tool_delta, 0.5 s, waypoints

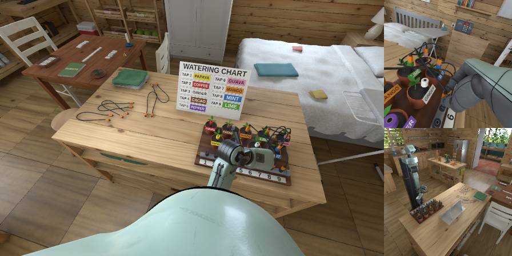R 300 645 322, 21 92 34, 97 -14 -21, 1, tips 18 41 149, 22 69 151, 8 53 78, -14 51 69. Base. Camera 1575, 0 79 61, 100 0 0

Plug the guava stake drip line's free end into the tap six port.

R494499492508499502499t501508498i501492498m500501500r500500500 B500500500
